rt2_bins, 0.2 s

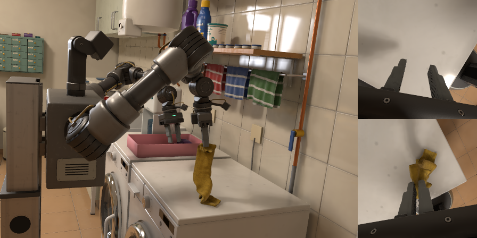R 502 -120 1065, 16 -5 -99, -29 -96 0, 6. L 502 200 994, 13 -35 -93, -93 -36 0, 40. Base. Camera -50 -1242 1375, 36 92 -18, 93 -35 8

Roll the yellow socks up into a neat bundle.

0 132 140 119 128 128 128 239 128 128 128 128 128 128 162 128 128 128
